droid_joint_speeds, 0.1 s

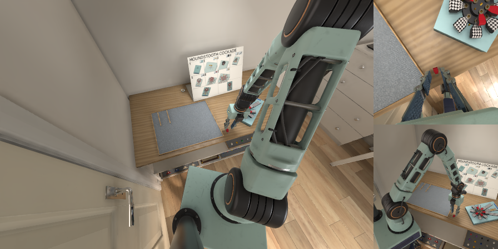R joints 3 38 -1 122 2 21 -20, 431 -27 54, 0 0 -100, 25 -97 0, 30. Torso joints 430. Base. Camera -14 150 730, 50 11 -86, 22 -98 0

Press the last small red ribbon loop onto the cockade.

[-0.02, 0.02, -0.01, 0.02, -0.01, -0.05, 0.01, 0.78, 0.000, 0.000, 0.000, 0.00]
